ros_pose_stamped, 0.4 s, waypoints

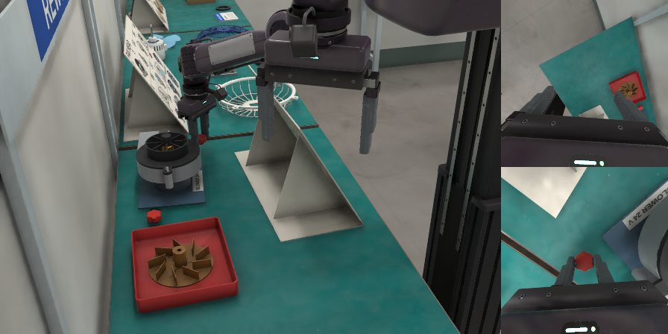R 377 -541 837, 0 0 -100, 73 68 0, 35. L 344 236 1208, 0 0 -100, 82 -57 0, 110. Base. Camera 562 795 1514, -20 -84 -50, -97 26 -4
right_pose: {position: {x: 0.3775, y: -0.5414, z: 0.8367}, orientation: {x: 0.398, y: 0.917, z: 0.002, w: 0.002}}
right_gripper: {position: 0.0347}
left_pose: {position: {x: 0.3442, y: 0.2360, z: 1.2083}, orientation: {x: -0.887, y: -0.462, z: 0.000, w: 0.000}}
left_gripper: {position: 0.1100}
base: {forward: 0.0000, left: 0.0000, turn_left: 0.000}

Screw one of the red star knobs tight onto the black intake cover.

right_pose: {position: {x: 0.3916, y: -0.5344, z: 0.8914}, orientation: {x: 0.177, y: 0.984, z: 0.001, w: -0.002}}
right_gripper: {position: 0.0251}
left_pose: {position: {x: 0.3443, y: 0.2366, z: 1.2077}, orientation: {x: -0.887, y: -0.462, z: -0.002, w: 0.000}}
base: {forward: 0.0001, left: 0.0000, turn_left: 0.001}
